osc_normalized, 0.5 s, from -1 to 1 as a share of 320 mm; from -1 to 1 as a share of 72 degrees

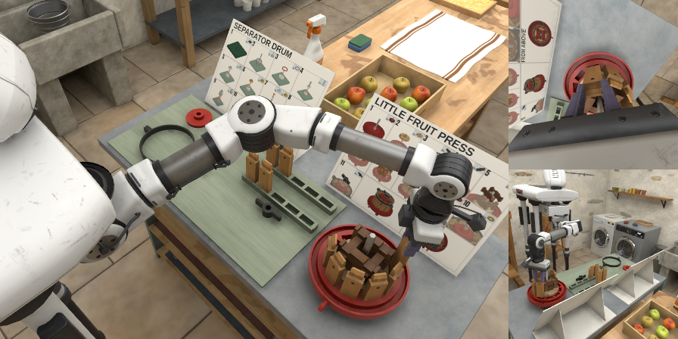R 711 -427 190, 0 0 -100, -82 -57 0, 29. Base. Camera 157 -489 931, 48 45 -75, 70 -71 2

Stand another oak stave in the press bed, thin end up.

[0.003, -0.001, -0.021, 0.007, -0.001, -0.007, 1.00, 0.000, 0.000, 0.000]
